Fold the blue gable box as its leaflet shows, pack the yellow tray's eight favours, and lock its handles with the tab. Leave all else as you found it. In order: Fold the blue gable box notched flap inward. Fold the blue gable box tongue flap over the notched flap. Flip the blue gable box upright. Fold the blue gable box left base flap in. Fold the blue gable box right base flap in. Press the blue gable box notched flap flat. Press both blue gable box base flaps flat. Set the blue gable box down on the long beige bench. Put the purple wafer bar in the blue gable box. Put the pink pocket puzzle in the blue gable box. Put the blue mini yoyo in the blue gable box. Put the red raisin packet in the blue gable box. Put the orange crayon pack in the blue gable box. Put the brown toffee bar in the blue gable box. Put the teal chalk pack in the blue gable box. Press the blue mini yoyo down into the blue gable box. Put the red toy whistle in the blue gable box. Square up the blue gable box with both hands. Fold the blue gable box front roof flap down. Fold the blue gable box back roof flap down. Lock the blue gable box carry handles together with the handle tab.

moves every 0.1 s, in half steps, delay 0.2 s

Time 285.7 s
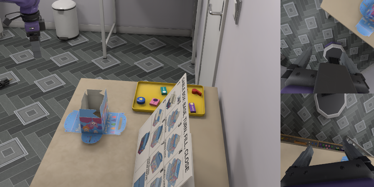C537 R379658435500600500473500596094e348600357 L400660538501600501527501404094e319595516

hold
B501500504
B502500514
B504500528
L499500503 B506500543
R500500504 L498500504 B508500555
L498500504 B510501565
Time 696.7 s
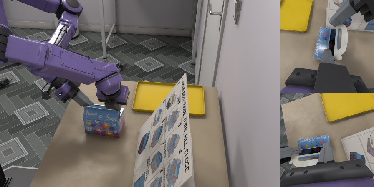C537 R483680474510588547598500479000e418585411 L459686480570570486479502402000e428631570

R500500504 L501502502
L499502503
R502500503
L499502503
hold
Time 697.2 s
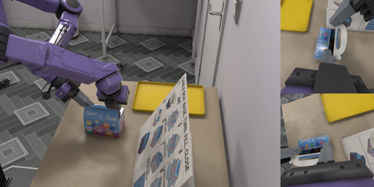C537 R483680474510588547598500479000e418585412 L459686481570570486479502402000e428631570

L501502502
R498500501
hold
hold
hold
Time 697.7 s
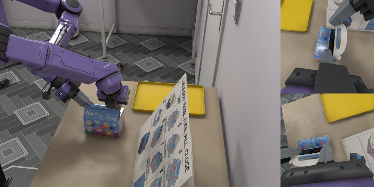C537 R483680474510588547598500479000e418586412 L459686481570570486479502402000e428631570

hold
hold
L501502502
hold
L501504502503500501500
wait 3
L498504501500500500500
hold
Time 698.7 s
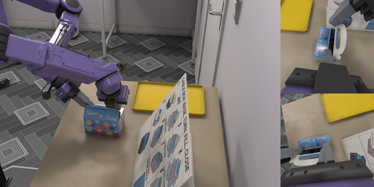C537 R483680474510588547598500479000e418586412 L459686481570570487479502402000e428631570

hold
hold
hold
hold
hold
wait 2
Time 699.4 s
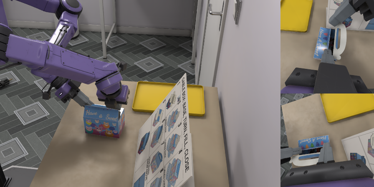C537 R483680474510588547598500479000e418586412 L458686481570570487479502402000e428631570

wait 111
L500500500
R500498500 L500498500
R499494498 L500494500503500501500
R499492498 L500488500
R498490497 L499484498e502496496
R497492495 L499484498502500499500
R497492495 L500484500
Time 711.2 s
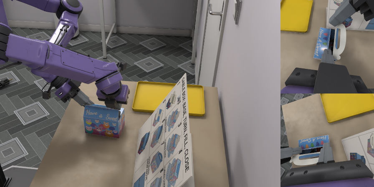C537 R483679474510588547598500479000e418585411 L459685481570570487479503402000e429630570

R497492495 L501484502502500499500
R497492495 L501484502502500499500
R495492496 L501486502
R497492495 L501488502502500499500
R497492495 L499490503502500499514
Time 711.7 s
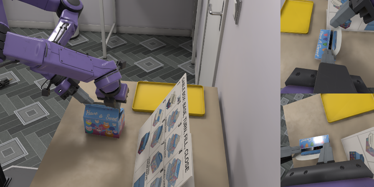C537 R482677473510588547598500479000e417583410 L459682481570570488479505402000e430629570

L499492503502500499507
hold
L501498502
L501500502500500500505
L501498502
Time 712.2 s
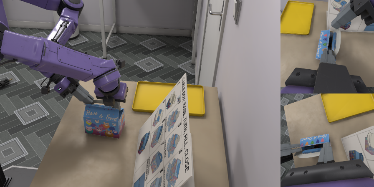C537 R482676472510588547598500479000e417582410 L459680481571570489479506402004e430628570

L501496502500500500503
L501494502
hold
hold
hold
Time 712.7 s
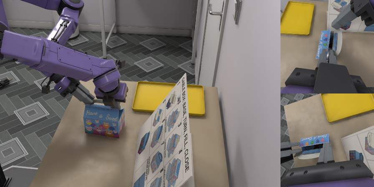C537 R482676472510588547598500479000e417582410 L459680482571570489479506402012e430627570

R500496500 L500498507
R500490500 L500496512
R501484502 L502494515
R499480503 L502492515
R499478503 L504490514
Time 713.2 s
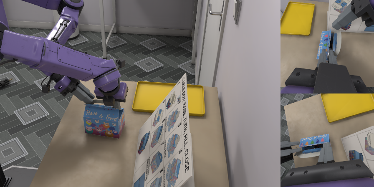C537 R482675472510588547598500479000e417581410 L459679483571570489479506402012e430626571

R499476503 L502490515e498498515
R501476502 L502490515
R499478503 L501490513
R499480503 L495488508
R499482503 L487484501
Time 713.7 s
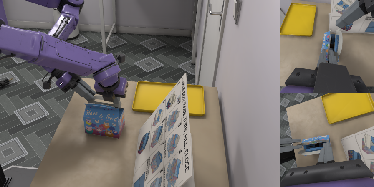C537 R482671473510588547598500479000e416579409 L460677486571570489479506402012e430626575

L479480497503500501500
R500494500 L476478492506500498505
L477484486512500497500
L482490478521500496500
L486496471532500494500e521472413
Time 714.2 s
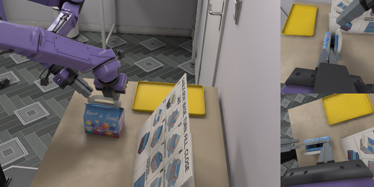C537 R482668473510588547598500479000e416577409 L456674485571570490479508403017e432623572

L488500465540500492500
L488502465541500491500
L490504466540500492505
L495506473531498492500
L502508480521498496497
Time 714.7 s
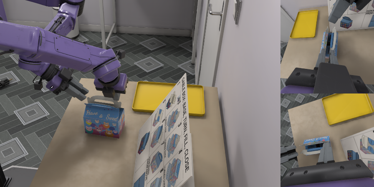C537 R482668473510588547598500479000e415577409 L454673480574567505480530407017e435616553

L512514490512500497500
L521520499
L523520502e494520506
L519518504
L513510501500500500500
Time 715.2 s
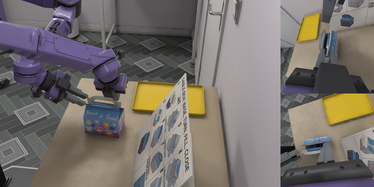C537 R482668473510588547598500479000e415577409 L456676477576563514481543412018e434616546

L506506501
hold
hold
L500500500502500499491
L499500503504500500482
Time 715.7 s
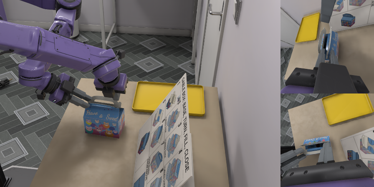C537 R482668473510588547598500479000e416577409 L457678477576563514481543412018e434617547

hold
hold
hold
hold
L499502503
